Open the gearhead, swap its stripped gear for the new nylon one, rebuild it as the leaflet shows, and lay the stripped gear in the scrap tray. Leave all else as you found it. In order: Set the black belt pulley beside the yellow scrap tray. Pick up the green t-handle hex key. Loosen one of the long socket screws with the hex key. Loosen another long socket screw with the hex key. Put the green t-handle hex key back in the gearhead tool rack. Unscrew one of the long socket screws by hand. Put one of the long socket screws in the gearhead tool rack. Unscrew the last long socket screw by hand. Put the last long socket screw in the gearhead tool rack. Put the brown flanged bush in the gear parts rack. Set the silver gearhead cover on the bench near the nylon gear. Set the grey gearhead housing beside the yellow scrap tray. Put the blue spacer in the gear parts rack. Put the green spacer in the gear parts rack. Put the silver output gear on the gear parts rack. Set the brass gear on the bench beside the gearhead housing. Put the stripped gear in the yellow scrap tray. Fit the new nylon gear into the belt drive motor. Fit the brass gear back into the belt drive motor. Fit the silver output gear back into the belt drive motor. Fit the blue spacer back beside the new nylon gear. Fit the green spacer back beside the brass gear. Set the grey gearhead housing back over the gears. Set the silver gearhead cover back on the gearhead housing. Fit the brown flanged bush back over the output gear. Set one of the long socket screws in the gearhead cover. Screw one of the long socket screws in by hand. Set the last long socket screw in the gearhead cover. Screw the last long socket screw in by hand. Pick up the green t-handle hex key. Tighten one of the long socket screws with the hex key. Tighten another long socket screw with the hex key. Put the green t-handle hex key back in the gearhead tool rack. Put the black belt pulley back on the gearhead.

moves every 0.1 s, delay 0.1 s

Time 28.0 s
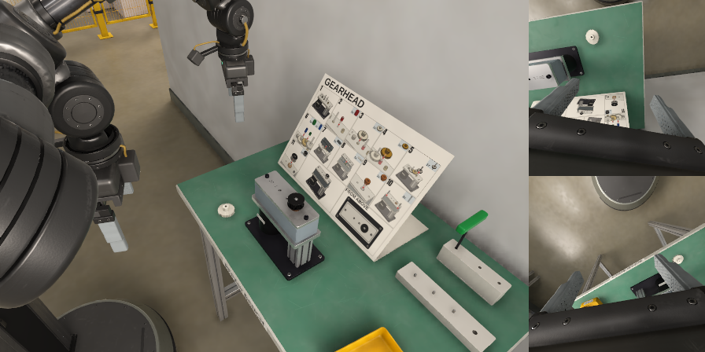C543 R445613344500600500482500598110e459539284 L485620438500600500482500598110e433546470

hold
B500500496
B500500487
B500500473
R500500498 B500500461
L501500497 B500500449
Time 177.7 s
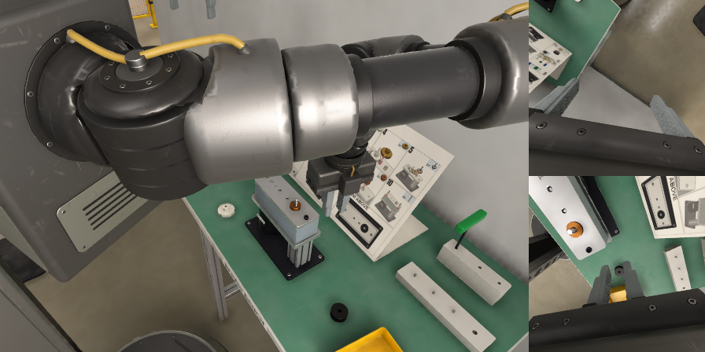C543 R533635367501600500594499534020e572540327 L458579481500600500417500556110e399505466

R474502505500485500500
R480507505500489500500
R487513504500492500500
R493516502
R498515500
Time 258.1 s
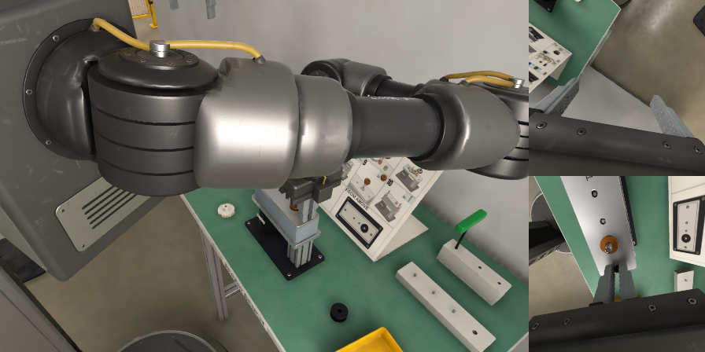C543 R523644370499600500583501556009e569563335 L458579481500600500417500556110e399505466

R500500500500460500500
R500500500501460500500
R499500500501460500500
R499500500500460500500
R499500500500460500500
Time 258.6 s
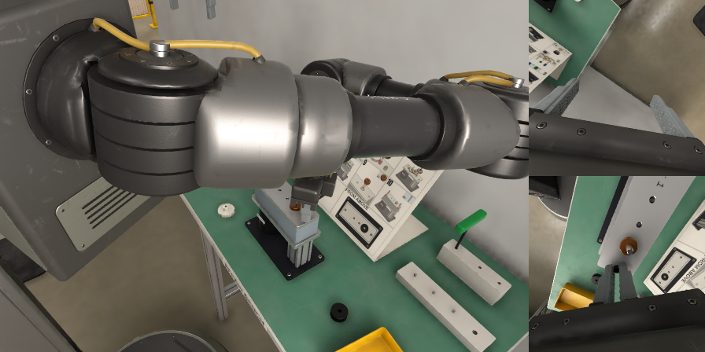C543 R523644370500600500528500596009e569563335 L458579481500600500417500556110e399505466

R500500500500460500500
R500500500500460501500
R500500500500471500500
R500500500500486500500
hold
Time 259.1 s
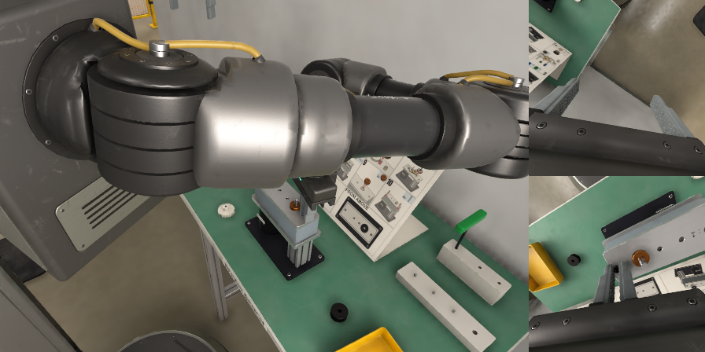C543 R523644370499600500465500594009e569563335 L458579481500600500417500556110e399505466

hold
R500500500500500500500
hold
R500499500
Re501495501
R500500500e500500500
hold
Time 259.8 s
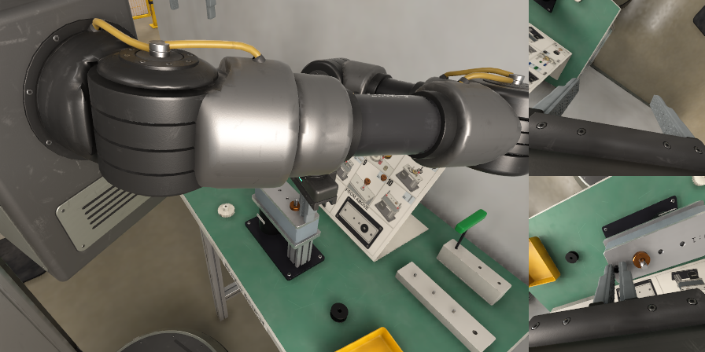C543 R523644370499600500461500592009e569563335 L458579481500600500417500556110e399505466

hold
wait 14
R500500500500500500508
hold
hold
hold
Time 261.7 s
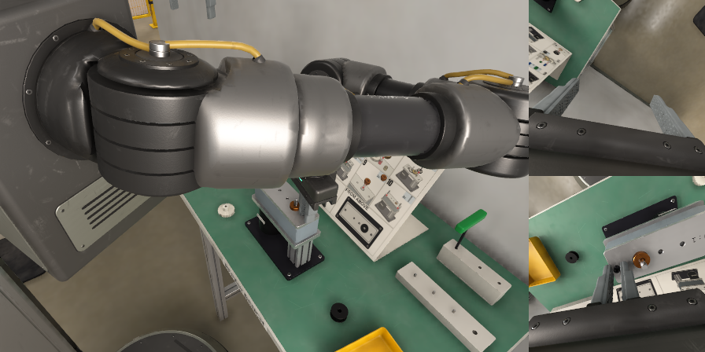C543 R523644370499600500461500592017e569563335 L458579481500600500417500556110e399505466

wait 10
R500500500500503500500
R500500500500514500500
R500500500500526500500
R499500499500532500500
R499500499500533500500
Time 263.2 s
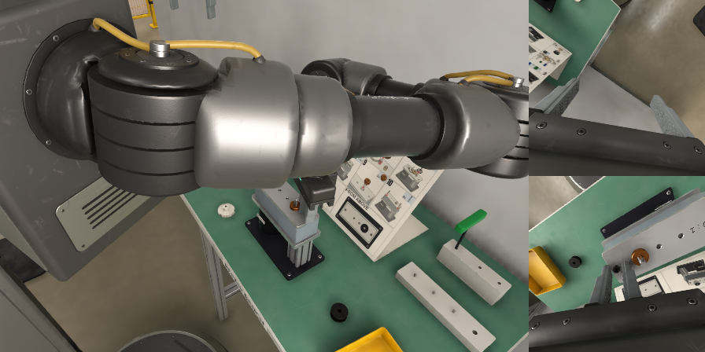C543 R523644370499600500478500598017e569563335 L458579481500600500417500556110e399505466

R499499500500534500500
R500499500500534500500
R500500500499534500500
R500500500499533500500
R500500500500533500500
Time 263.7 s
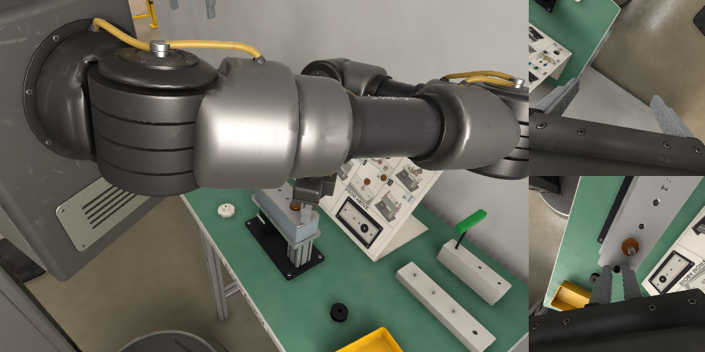C543 R523644370499600500535501593017e569563335 L458579481500600500417500556110e399505466

R500500500500533500500
R500500500500534500500
R500500500500534500500
R500500500500533500500
R500500500500533500500
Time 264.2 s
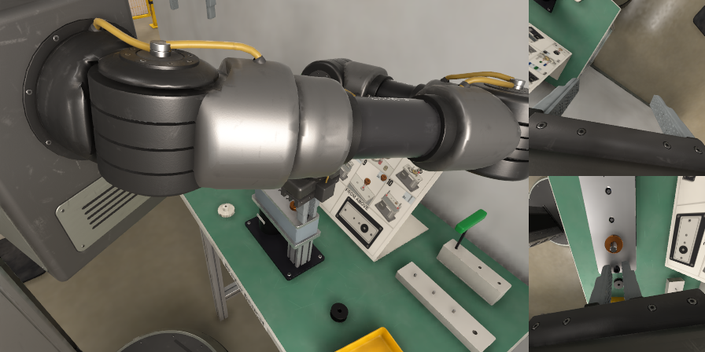C543 R523644370499600500581501559017e569564334 L458579481500600500417500556110e399505466

R500499500500533500500
R499499500500534500500
R499500500500534500500
R500500500499533500500
R500500500499533500500
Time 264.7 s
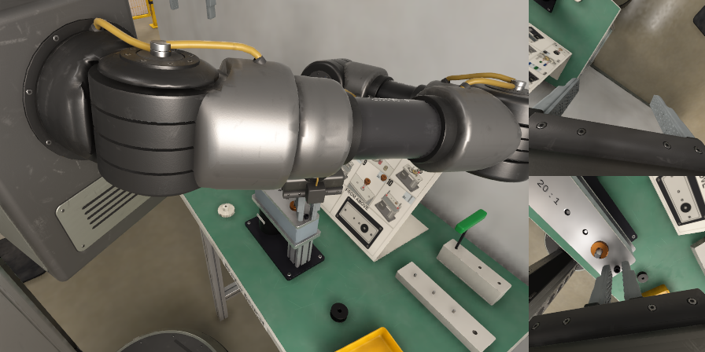C543 R523644370499600501600501505017e569564334 L458579481500600500417500556110e399505466

R500500500500533500500
R500500500500533500500
R500500500500534500500
R500500500500534500500
R500500500500533500500
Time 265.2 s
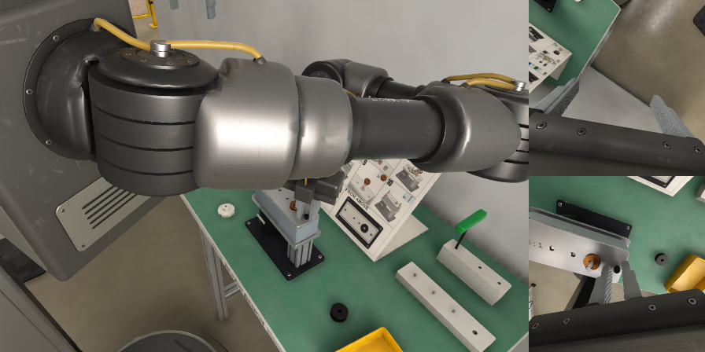C543 R523644370499600501586501449017e569564334 L458579481500600500417500556110e399505466

R500499500499533500500
R500499500499534500500
R500500500500531500500
R500500500500519500500
hold
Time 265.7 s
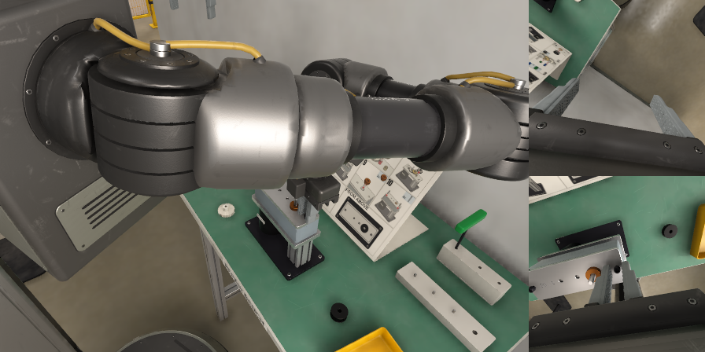C543 R523644370499600501545501411017e569564334 L458579481500600500417500556110e399505466

hold
R500500500500500500500
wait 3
R499500499500500500497
hold
R500500500
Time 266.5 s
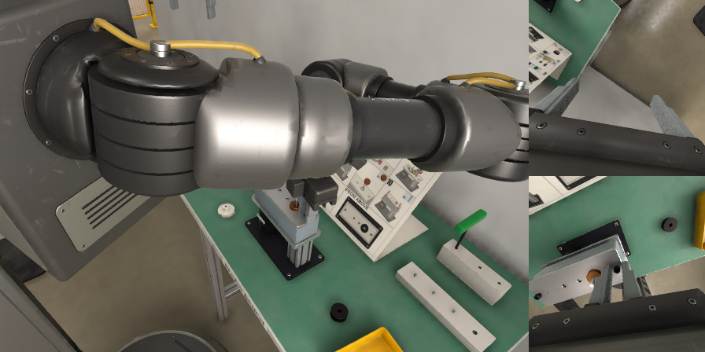C543 R523644370499600501539501408014e569564334 L458579481500600500417500556110e399505466

R500500500500500500497
hold
R500500500500500500497
hold
hold
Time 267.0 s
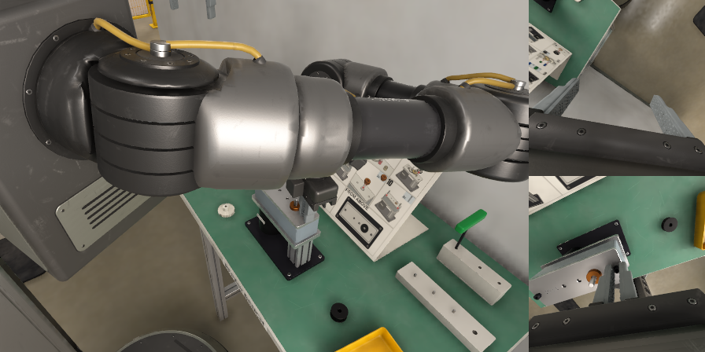C543 R523644370499600501539501408009e569564334 L458579481500600500417500556110e399505466

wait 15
R500500500500496500500
R500500500500482500500
R500500500500467500500
R500500500501458500500
R500500500501456500500
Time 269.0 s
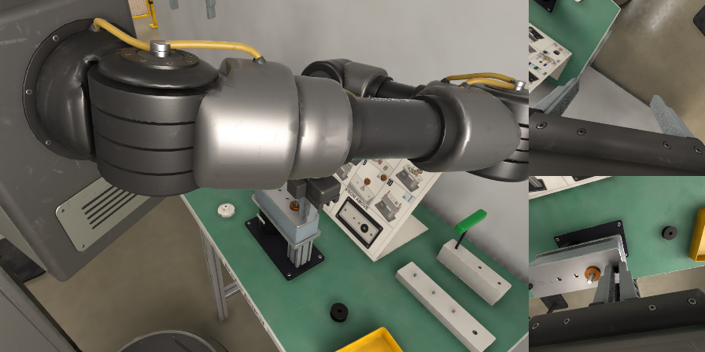C543 R523644370499600500558501419009e569564334 L458579481500600500417500556110e399505466

R500500500501456500500
R500500500500457500500
R500500500500457500500
R500500500500457500500
R500500500501457500500
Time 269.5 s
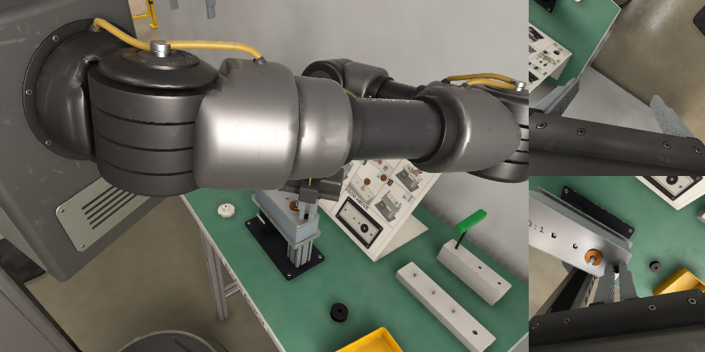C543 R523644370498600500598501481009e569564334 L458579481500600500417500556110e399505466

R500500500501457500500
R500500500501457500500
R500500500500457500500
R500500500500456500500
R500500500500456500500
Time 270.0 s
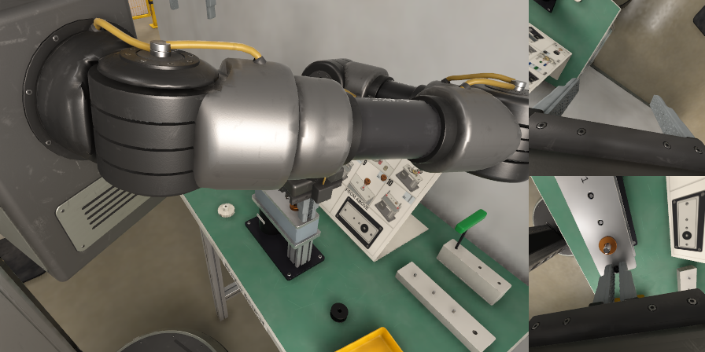C543 R523644370499600500585501552009e569564334 L458579481500600500417500556110e399505466

R499500500501457500500
R499500500501457500500
R500499500501457500500
R500499500500456500500
R500500500500457500500
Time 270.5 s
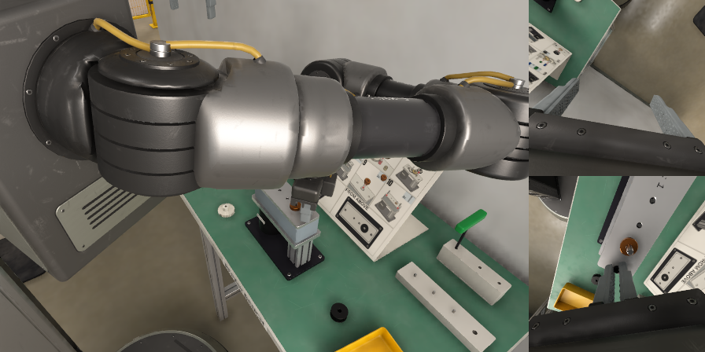C543 R523644370499600500527500596009e569563335 L458579481500600500417500556110e399505466

R499500500500457500500
R500500500500461500500
R500500500500474500500
hold
hold
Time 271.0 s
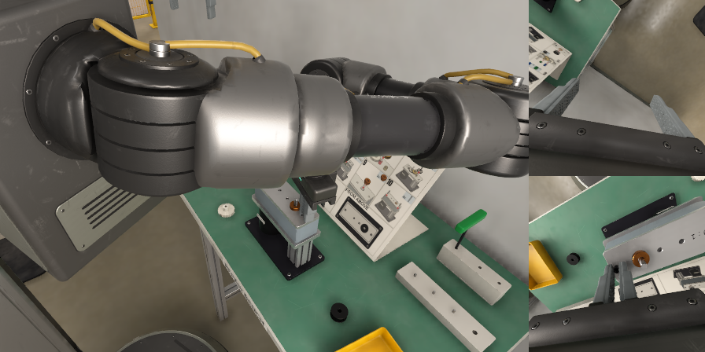C543 R523644370499600499463500593009e569563335 L458579481500600500417500556110e399505466

hold
R500500500500500500500
R500499500
hold
Re501494502
R500499500
hold
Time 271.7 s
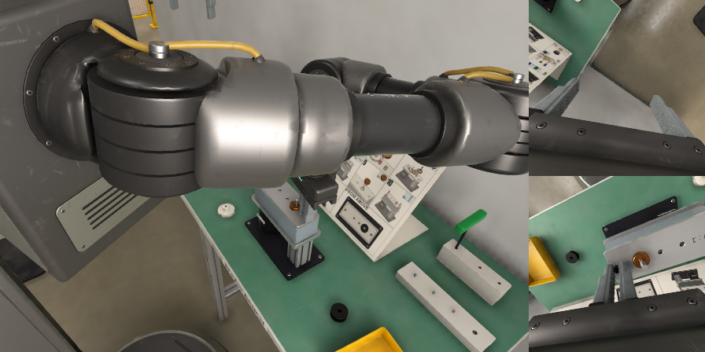C543 R523644370499600499461500592009e569562335 L458579481500600500417500556110e399505466

Re500494501
R500499500
R500498500
Re501494502
R500498500
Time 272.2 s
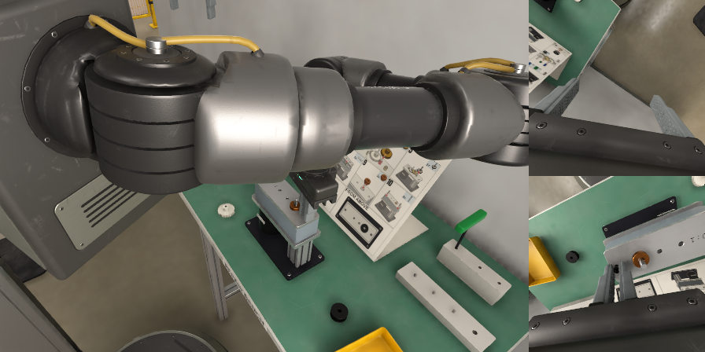C543 R523643370499600499461500592009e569560336 L458579481500600500417500556110e399504467

hold
R499498500e500494502
Re500494502
hold
hold
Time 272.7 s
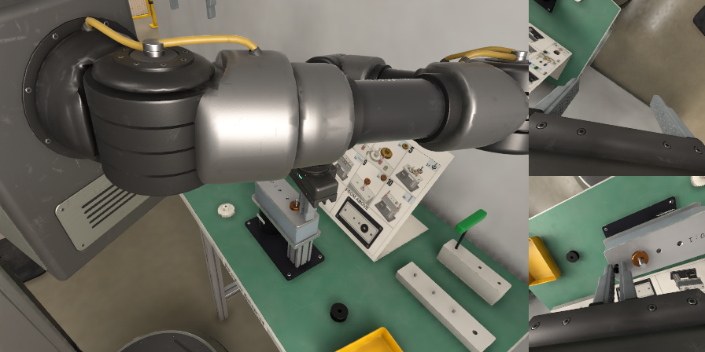C543 R523642370499600499461500592009e569557337 L458579481500600500417500556110e399504466

hold
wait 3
R501495500
R501490500e501488501
R500485500e501479504
R499483500e500474506
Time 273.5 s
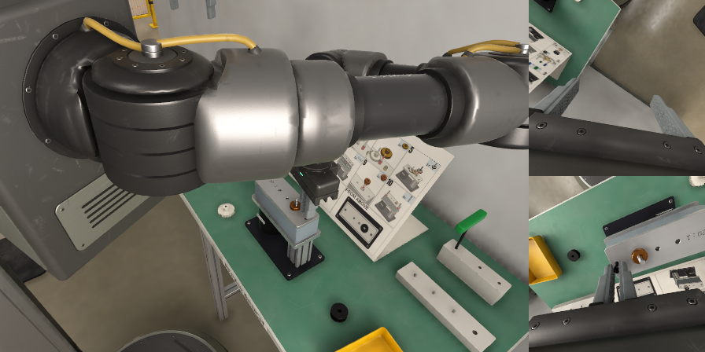C543 R523640370499600499461500592009e570555337 L458579481500600500417500556110e399504466

R499483500e500472506
R499483500e499471505 Le500501500
R499483499e498471504
R500481500e498470502
R501480499e498470499
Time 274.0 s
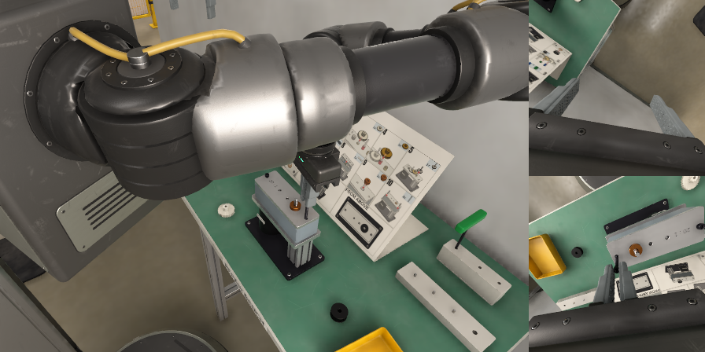C543 R523631370499600499461500592009e569541340 L458579481500600500417500556110e399505466

R503479499500501500500e499474495
R509485498500505500500
R518492498500508500500
R530498496500513500500
R539501495500516500500
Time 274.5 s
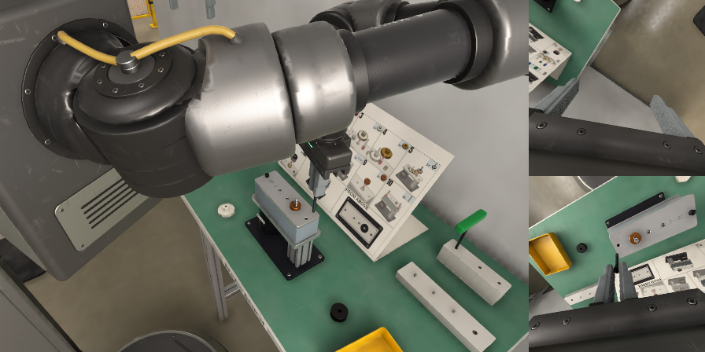C543 R527624369499600500468500595009e570531335 L458579481500600500417500556110e399505466

R546504495500519500500
R548505495500519500500
R549505494500520499500
R547503494500520499500e502502473
R547502494500521499500e501501477
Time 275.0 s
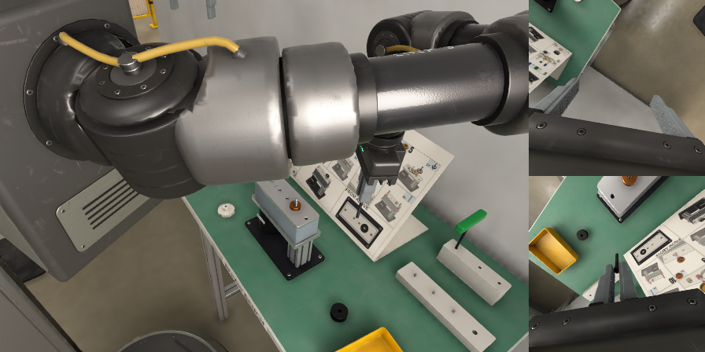C543 R550626366499600500500500600009e573534317 L458579481500600500417500556110e399505466

R547501494500520499500e500501482
R548502494500520499500
R549501494500520499500
R548501494500520500500
R548501494500521500500
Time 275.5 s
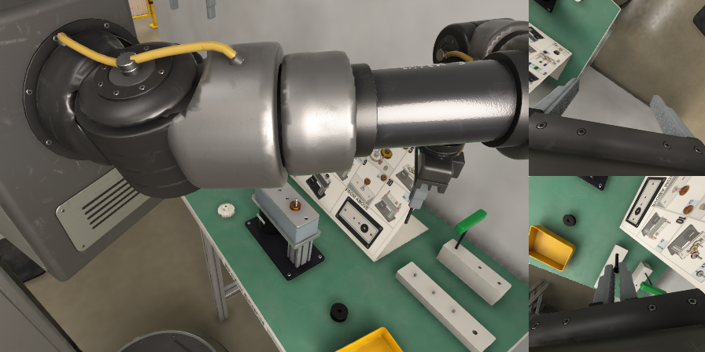C543 R574627363499600500535500594009e573535308 L458579481500600500417500556110e399505466

R547501494500521499500
R547501495500520499500
R547502495500520499500
R549503495500520499500
R548506494500520499500
